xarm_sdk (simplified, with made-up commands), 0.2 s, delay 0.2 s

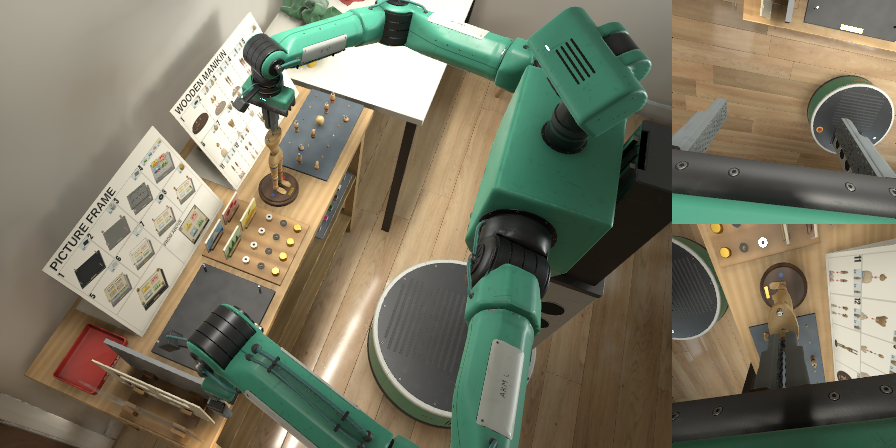R 655 -18 289, 0 0 -100, 100 -5 0, 4. L 436 563 366, 0 0 -100, 0 -100 0, 110. Base. Camera 245 717 1252, 15 -48 -86, -93 -36 4
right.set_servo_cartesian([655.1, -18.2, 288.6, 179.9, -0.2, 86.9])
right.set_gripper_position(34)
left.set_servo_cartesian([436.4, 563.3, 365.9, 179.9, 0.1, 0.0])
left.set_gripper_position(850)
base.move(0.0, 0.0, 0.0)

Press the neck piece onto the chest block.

right.set_servo_cartesian([654.1, -17.4, 285.9, 179.9, -0.2, 86.9])
right.set_gripper_position(0)
left.set_servo_cartesian([436.2, 564.1, 365.5, 179.9, 0.1, 0.0])
base.move(-0.1, 0.2, 0.0)
